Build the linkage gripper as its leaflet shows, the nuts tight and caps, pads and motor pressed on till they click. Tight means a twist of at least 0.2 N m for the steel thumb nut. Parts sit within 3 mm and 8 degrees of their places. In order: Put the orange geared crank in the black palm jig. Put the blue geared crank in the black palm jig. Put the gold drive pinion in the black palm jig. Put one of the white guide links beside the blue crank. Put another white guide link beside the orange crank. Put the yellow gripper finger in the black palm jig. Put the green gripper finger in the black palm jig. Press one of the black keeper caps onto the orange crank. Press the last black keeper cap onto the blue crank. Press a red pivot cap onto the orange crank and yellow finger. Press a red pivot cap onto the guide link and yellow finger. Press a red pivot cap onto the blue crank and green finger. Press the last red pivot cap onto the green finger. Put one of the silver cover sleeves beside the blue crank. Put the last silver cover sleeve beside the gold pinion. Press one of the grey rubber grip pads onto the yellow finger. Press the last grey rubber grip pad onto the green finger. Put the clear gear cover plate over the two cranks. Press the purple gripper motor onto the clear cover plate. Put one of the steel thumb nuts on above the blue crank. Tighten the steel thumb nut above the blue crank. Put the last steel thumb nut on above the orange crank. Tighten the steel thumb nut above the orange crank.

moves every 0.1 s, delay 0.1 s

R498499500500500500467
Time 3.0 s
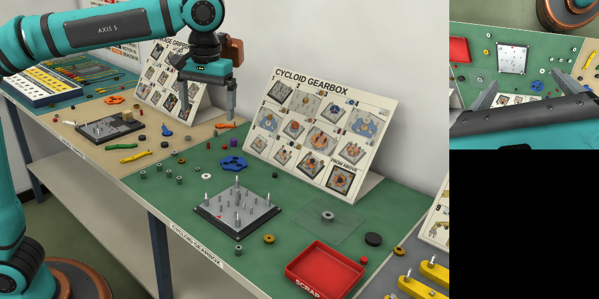C529 R483591455500600500411500546110

R499501505500497500500
R500504514500493500500
R502510528500486499500
R504516543500478499500
R505522557500471500500
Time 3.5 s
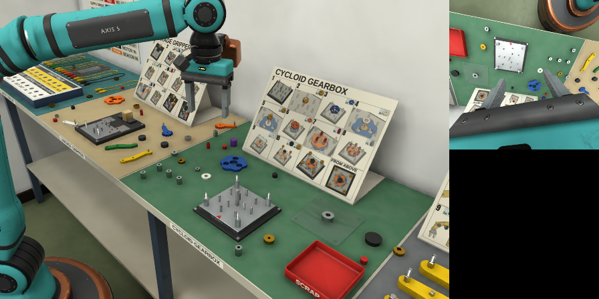C529 R484594462500600500406500534077

R507526568500466500500
R508529574501463500500
R508530576501461500500
R507530577501461500500
R508531577501461500500
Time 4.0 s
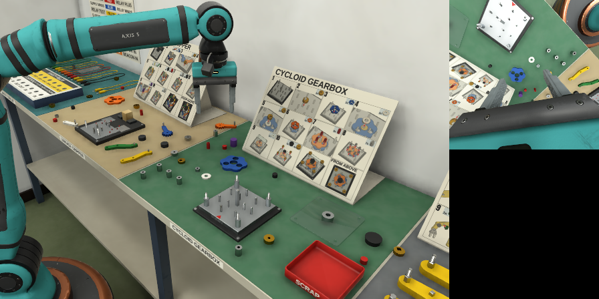C529 R488606492500600499402500482077

R507530578501461500500
R508530577501461500500
R508530578501461500500
R508531578501461500500
R508531578500461500500
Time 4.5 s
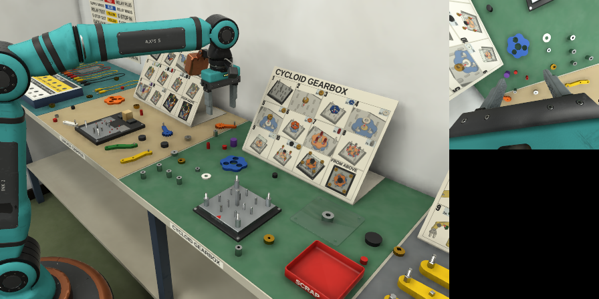C529 R492619524500600500426500433077

R508530577500461500500
R507529574501462500500
R507530570501465500500
R506530562501469500500
R505530555500473500500
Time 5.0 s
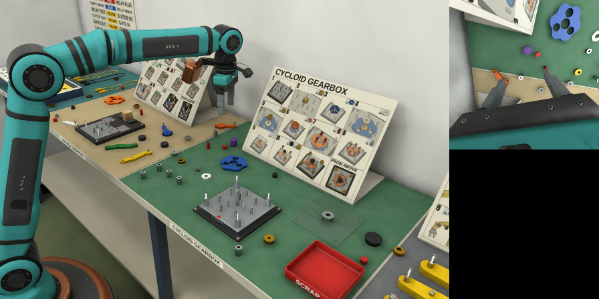C529 R496632554500600500470500405077

R504529545501477500500
R503529536501482500500
R502528524501487500500
R500526516500492500500
R499521508
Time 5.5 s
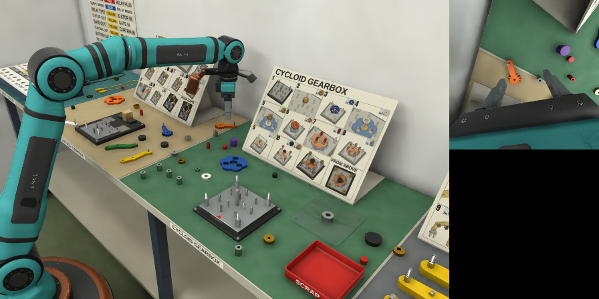C529 R498645569500600500496500400077

R499515503500498500500
R499509500
R499505499
hold
hold
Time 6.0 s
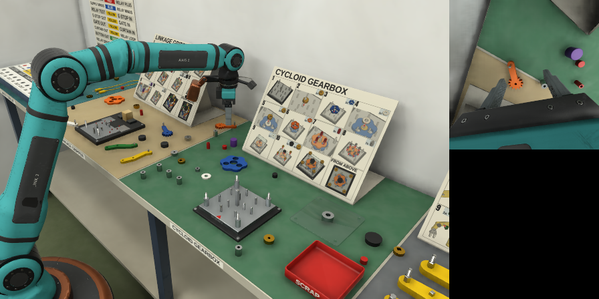C529 R498650570500600500497500400077

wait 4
R498497499
hold
hold
R498498500
hold
hold
R498505499500503499511
